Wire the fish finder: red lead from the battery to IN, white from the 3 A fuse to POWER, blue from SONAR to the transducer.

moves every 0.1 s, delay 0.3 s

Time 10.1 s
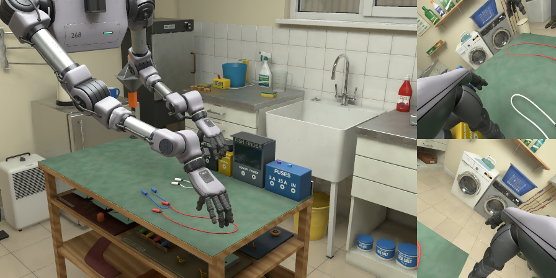C519 R504654534500600500572500430096t515488623i526605624m505606625r484606622l460602603e412576573 L501654660500600500428500570096t515512623i526395624m505394625r484394622l460398603e428577729

hold
Rm500498500
Rm500481499r501490501l500498501
Rm500456485r504458494l505476507
Rm500445462r505437467l511447495
Ri500499500m500458456r504448447l512439467
Rm500482468r501477457l507461453
Rr500496478l502489465
Ri500501500m500499494r500499493l499502485
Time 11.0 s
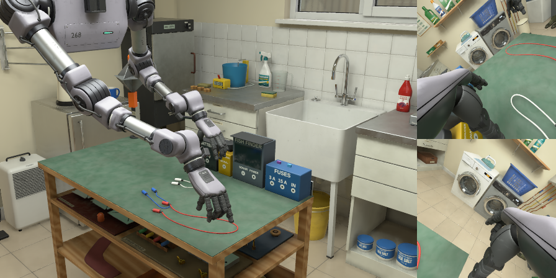C519 R504654534500600500572500430074t515488623i526605625m505548591r489543592l471549598e412576573 L501654660500600500428500570096t515512623i526395624m505394625r484394622l460398603e428577729

Rm500499496r500500495l500501494
L504495494500498500500
Rm500500498r500501498 L511487485499495501500
L519480476498492501500
L524475469497489502500
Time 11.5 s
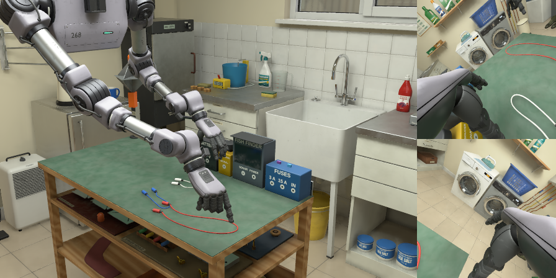C519 R504654534500600500572500430072t515488623i526605624m505543575r489540567l473538561e412576573 L501654660500600500428500569096t515512623i526395624m505394625r484394622l460398603e428577729

L527472464497487502500
L531469462497486502500
L533468460496485501500
L532468459496485501500
L530468459496486501500
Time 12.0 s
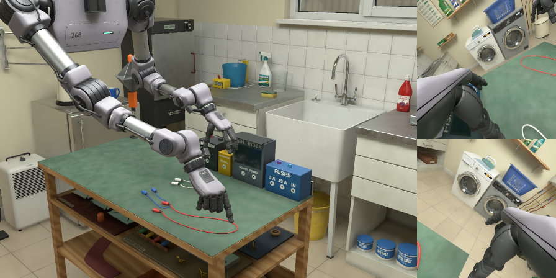C519 R504654534500600500572500430072t515488623i526605625m505543574r489540566l473538560e412576573 L514639642497600494415500552096t515512623i526395624m505394625r484394622l460398603e435588713

L530466458496486501500
L527470463497487501500
L524473467497488500500
L519480476498491500500
L514485482499494500500
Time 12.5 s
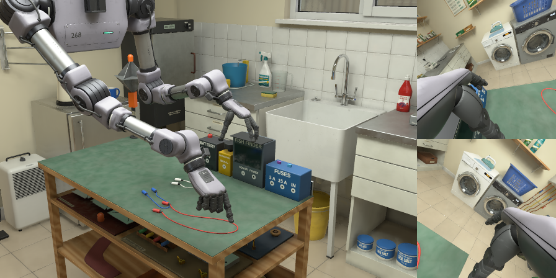C519 R504654534500600500572500430072t515488623i526605625m505543574r489540566l473538560e412576573 L529623622497599486404501529096t515512623i526395624m505394625r484394622l460398603e444596688

L508490490499497499500
L503496496
L500500500500500500500
hold
hold
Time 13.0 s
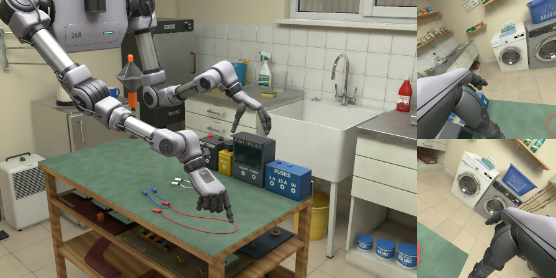C519 R504654534500600500572500430072t515488623i526605625m505543574r489540566l473538560e413576573 L537614611499599483401502517096t515512623i526395624m505394625r484394622l460398603e452596669

R499500499
R498502496499502499500
R495504490496504496500
R490505485494506494500
R485507480492508491500
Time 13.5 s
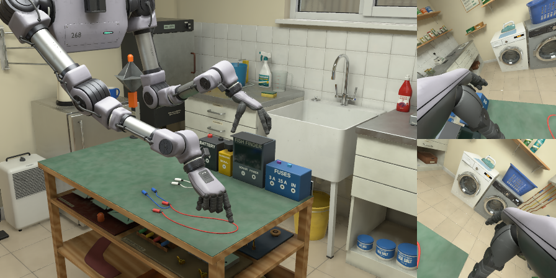C519 R504654533501600499571499429072t515488623i526605625m505543574r489540566l473538560e412576573 L537614611499599483402502517096t515512623i526395624m505394625r484394622l460398603e452596669

R482507475490509488500
R477505474488509486500
R472502475487508484500
R468499478486505482500
R464495484486501481500
